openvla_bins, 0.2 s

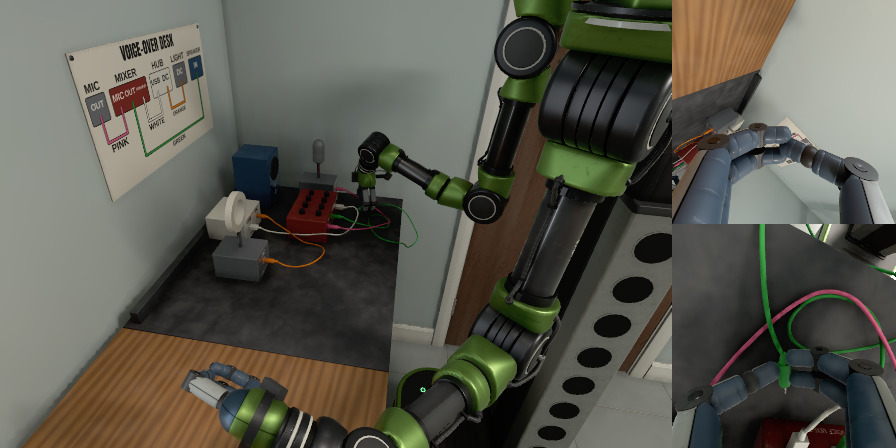R 96 -48 1316, 1 91 42, 24 41 -88, 6, tips 0 -12 129, 12 10 130, -12 11 130. L -174 200 535, -73 -20 65, -52 -45 -73, 0, tips 0 4 129, 12 -2 130, -12 -3 130. Base. Camera 688, 2 -84 -54

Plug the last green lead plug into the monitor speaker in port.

128 121 126 133 129 140 0 128 128 128 128 128 128 128 128 128 128 128 128 128 128 128 0 128 128 128 128 128 128 128 128 128 128 128 128
